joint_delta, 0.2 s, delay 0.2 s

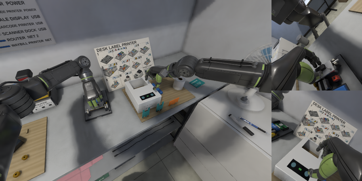R joints 102 42 -109 97 82 -29 33, 574 -80 991, 9 26 -96, 82 52 22, 39, tips 15 10 124, 15 84 125, 6 44 74, -10 40 66, -21 39 60. L joints 82 32 -87 57 116 -106 -131, 495 222 903, 3 -9 -100, 92 38 -1, 15, tips 15 -31 124, 24 -61 126, 6 -61 126, -10 -43 56, -22 -41 51. Torso joints 408. Base. Head 0 44. Camera 107 1 1381, 72 0 -69, 0 -100 0

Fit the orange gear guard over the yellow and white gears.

R532604479506569447366501t500499500i500500500m500500500r500500499l500500500 L527508512510521477539507t500502500i500495500m500496500r500502508l501501506 B500500500 E501500
